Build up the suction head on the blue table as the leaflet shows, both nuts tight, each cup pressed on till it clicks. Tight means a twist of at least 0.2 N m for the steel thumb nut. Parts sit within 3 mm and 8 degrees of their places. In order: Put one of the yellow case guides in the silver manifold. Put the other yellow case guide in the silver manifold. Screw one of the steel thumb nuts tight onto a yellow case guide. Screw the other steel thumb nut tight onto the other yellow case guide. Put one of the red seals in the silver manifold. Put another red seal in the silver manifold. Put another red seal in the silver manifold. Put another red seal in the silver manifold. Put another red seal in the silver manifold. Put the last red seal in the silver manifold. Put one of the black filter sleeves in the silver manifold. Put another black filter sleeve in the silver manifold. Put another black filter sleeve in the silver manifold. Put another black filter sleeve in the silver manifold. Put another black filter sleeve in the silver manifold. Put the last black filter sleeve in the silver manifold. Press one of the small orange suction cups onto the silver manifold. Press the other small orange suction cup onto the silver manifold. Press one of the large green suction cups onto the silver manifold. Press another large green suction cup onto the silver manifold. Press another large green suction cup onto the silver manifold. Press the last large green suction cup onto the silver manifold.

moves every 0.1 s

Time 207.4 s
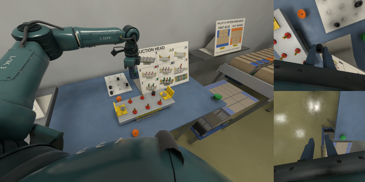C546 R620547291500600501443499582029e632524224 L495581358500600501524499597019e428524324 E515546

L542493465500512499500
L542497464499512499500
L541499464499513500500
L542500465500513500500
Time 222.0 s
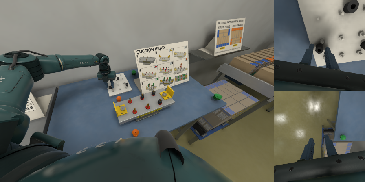C546 R620547291500600501443499582029e632524224 L451616373501600499600499496031e406540316 E515546

hold
L500500500
hold
hold
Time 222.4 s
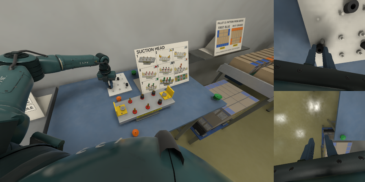C546 R620547291500600501443499582029e632524224 L451616373501600499600499496018e406540316 E515546

hold
L500491500
L501480499
L506468495
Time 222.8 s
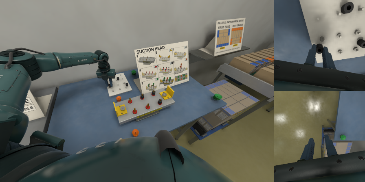C546 R620547291500600501443499582029e632524224 L451610373501600499600499496018e405539316 E515546

L513461490
L521462483
L528466477
L532471473
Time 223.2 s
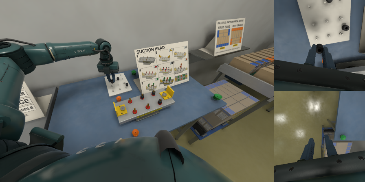C546 R620547291500600501443499582029e632524224 L461594364501600500600499496018e404532315 E515546

L535477470
L538481469e512488506
L539484468e517487508
L539488468
